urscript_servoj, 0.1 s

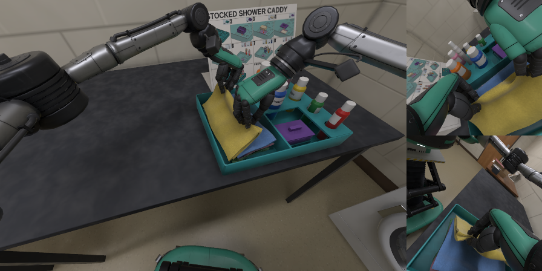R joints 100 45 -80 97 121 -79 -60, 472 -77 109, -1 0 -100, -35 94 0, 4, tips 15 32 126, 23 49 125, 4 51 127, -13 46 121, -27 49 109. L joints 101 19 -81 66 101 -64 -26, 627 -26 109, -1 0 -100, -35 94 0, 1, tips 14 -30 124, 19 -47 124, 3 -45 125, -13 -47 122, -28 -49 110. Torso joints 172. Base. Head 6 37. Camera 179 9 391, 64 8 -76, 10 -100 -2
servoj([1.7392, 0.7845, -1.3945, 1.6925, 2.1109, -1.3766, -1.0409]) # right
rq_move(246) # right
set_thumb([0.015, 0.032, 0.126]) # right
set_index([0.023, 0.049, 0.125]) # right
set_middle([0.004, 0.051, 0.127]) # right
set_ring([-0.013, 0.046, 0.121]) # right
set_little([-0.027, 0.049, 0.109]) # right
servoj([1.7711, 0.3366, -1.4090, 1.1438, 1.7657, -1.1198, -0.4568]) # left
rq_move(251) # left
set_thumb([0.014, -0.030, 0.124]) # left
set_index([0.019, -0.047, 0.124]) # left
set_middle([0.003, -0.045, 0.125]) # left
set_ring([-0.013, -0.047, 0.122]) # left
set_little([-0.028, -0.049, 0.110]) # left
set_torso([0.172])
set_base([0.000, 0.000, 0.0000])
set_head([0.0999, 0.6508])

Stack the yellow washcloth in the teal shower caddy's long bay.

servoj([1.7054, 0.8149, -1.3955, 1.6733, 2.1004, -1.3850, -1.0997]) # right
rq_move(255) # right
set_thumb([0.017, 0.057, 0.118]) # right
set_index([0.020, 0.038, 0.120]) # right
set_middle([0.005, 0.041, 0.122]) # right
set_ring([-0.012, 0.044, 0.120]) # right
set_little([-0.027, 0.050, 0.109]) # right
servoj([1.7477, 0.2696, -1.4145, 1.0714, 1.7475, -1.0930, -0.4737]) # left
rq_move(254) # left
set_thumb([0.017, -0.049, 0.118]) # left
set_index([0.019, -0.038, 0.120]) # left
set_middle([0.004, -0.041, 0.123]) # left
set_base([0.000, 0.000, 0.0001])
set_head([0.0984, 0.6505])
